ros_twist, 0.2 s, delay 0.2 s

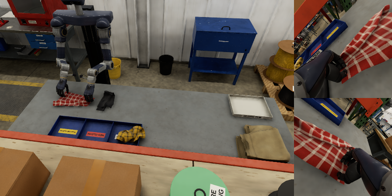R 517 -91 15, 3 0 -100, 98 -18 3, 34, tips 15 23 123, 21 72 126, 4 72 125, -13 72 122, -27 74 110. L 561 143 14, 2 0 -100, -98 17 -2, 7, tips 16 -38 122, 21 -58 124, 4 -61 124, -13 -59 122, -28 -61 109. Base. Camera 1684 790 1183, -71 -9 -70, -11 99 -2

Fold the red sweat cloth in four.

right_twist: {linear: {x: 0.000, y: 0.000, z: -0.002}, angular: {x: 0.00, y: 0.00, z: 0.00}}
right_gripper: {position: 0.034}
right_thumb: {thumb_x: 0.000, thumb_y: 0.000, thumb_z: 0.000}
right_index: {index_x: 0.000, index_y: 0.000, index_z: 0.000}
right_middle: {middle_x: 0.000, middle_y: 0.000, middle_z: 0.000}
right_ring: {ring_x: 0.000, ring_y: 0.000, ring_z: 0.000}
right_little: {little_x: 0.000, little_y: 0.000, little_z: 0.000}
left_twist: {linear: {x: -0.002, y: 0.000, z: -0.003}, angular: {x: 0.00, y: 0.00, z: 0.00}}
left_gripper: {position: 0.003}
left_thumb: {thumb_x: -0.003, thumb_y: 0.032, thumb_z: 0.014}
left_index: {index_x: 0.001, index_y: -0.015, index_z: 0.008}
left_middle: {middle_x: 0.000, middle_y: 0.000, middle_z: 0.000}
left_ring: {ring_x: 0.000, ring_y: 0.000, ring_z: 0.000}
left_little: {little_x: 0.000, little_y: 0.000, little_z: 0.000}
cmd_vel: {linear: {x: 0.000, y: 0.000}, angular: {z: 0.00}}
